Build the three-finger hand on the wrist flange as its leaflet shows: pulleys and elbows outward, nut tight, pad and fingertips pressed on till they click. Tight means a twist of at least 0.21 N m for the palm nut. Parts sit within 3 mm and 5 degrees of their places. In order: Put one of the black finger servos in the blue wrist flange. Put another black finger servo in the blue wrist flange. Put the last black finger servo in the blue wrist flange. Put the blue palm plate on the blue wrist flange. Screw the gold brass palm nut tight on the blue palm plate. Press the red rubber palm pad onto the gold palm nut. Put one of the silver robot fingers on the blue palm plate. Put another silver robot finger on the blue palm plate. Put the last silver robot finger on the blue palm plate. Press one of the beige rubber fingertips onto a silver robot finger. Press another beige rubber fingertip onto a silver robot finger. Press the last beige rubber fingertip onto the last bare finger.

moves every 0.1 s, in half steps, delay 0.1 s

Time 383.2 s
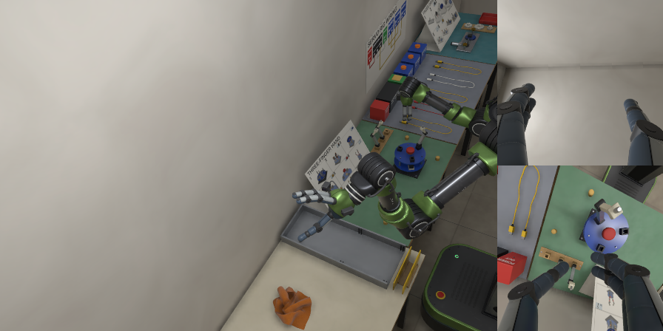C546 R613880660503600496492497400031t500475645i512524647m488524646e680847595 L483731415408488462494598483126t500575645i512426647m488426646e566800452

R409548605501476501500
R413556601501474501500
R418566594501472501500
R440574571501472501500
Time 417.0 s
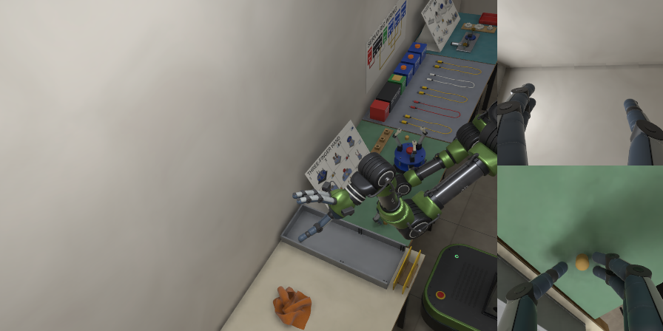C546 R570941547500600500593500537035t500473645i512526647m488526647e658839568 L483731415408488462494598483126t500575645i512426647m488426646e566800452

R504504502
hold
hold
hold
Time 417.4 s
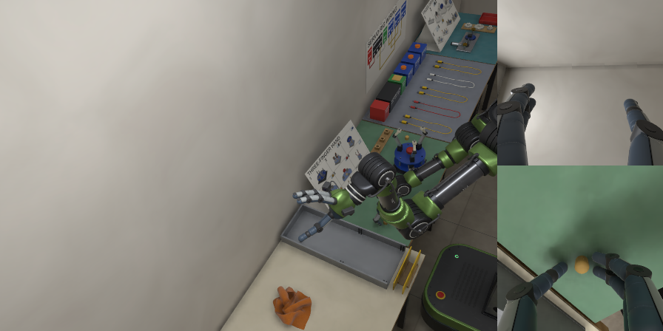C546 R570942547500600500593500537035t500473645i512526647m488526647e657838568 L483731415408487462494598483126t500575645i512426647m488426646e566800452

Rt500504500i500495500m500496500
Rt500505500m500495500
Ri500495500m500495500
Rt500505500i500495500m500495500
Rt500505500i500495500m500495500
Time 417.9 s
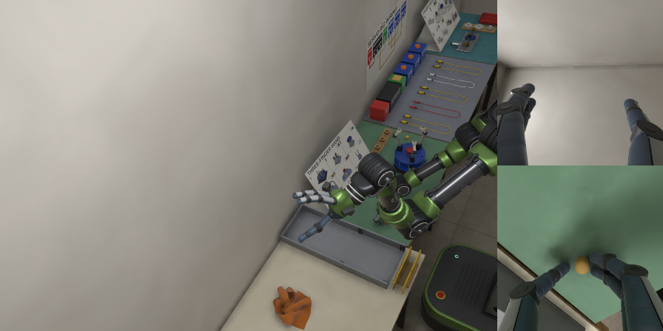C546 R570942547500600500593500537027t500477645i512522647m488522647e657838568 L483731415408488462494598483126t500575645i512426647m488426646e566800452

Rt500505500i500495500m500495500
Rt500505500i500495500m500495500
Rt500505500i500495500m500495500
Rt500505500i500494500m500495500
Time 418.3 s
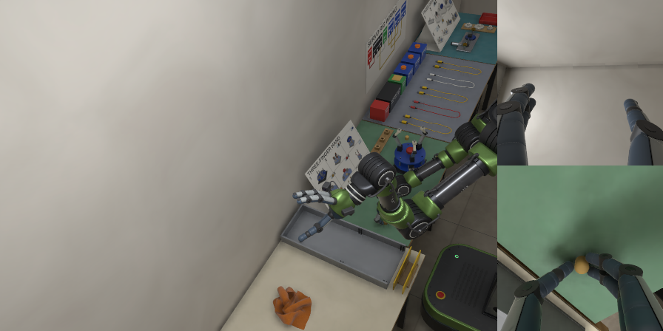C546 R570942547500600500593500537016t500483645i512516647m488516647e657838568 L483731415408487462494598483126t500575645i512426647m488426646e566800452

Rt500502499i500498499m500498499
Rt500505498i500496498m500496498
Rt500508496i500493497m500493497
Rt500509496i500493497
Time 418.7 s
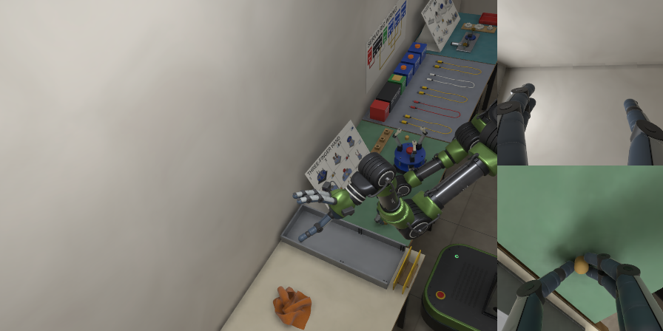C546 R570942547500600500593500537012t500484645i512514647m488514647e657838568 L483731415408487462494598483126t500575645i512426647m488426646e566800452

Rt500510496i500492497m500493497
Rt500509497m500492497
hold
hold
